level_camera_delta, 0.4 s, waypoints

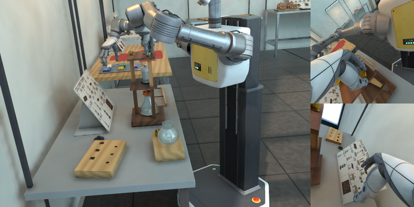R -299 411 1870, 0 100 0, -64 0 -77, 89, tips 10 -1 133, 26 104 135, 7 104 135, -11 44 71. L -59 322 1614, 0 100 -1, -29 -1 -96, 22, tips 15 -31 133, 27 -69 135, 7 -70 135, -11 -47 60. Base. Camera 727, -3 35 94, 100 7 0

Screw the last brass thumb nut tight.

R500500501500500500501t500500500i500500500m500500500r500500500 L501499501501407501505t500502500i500496500m500498500r500501503 B500500500
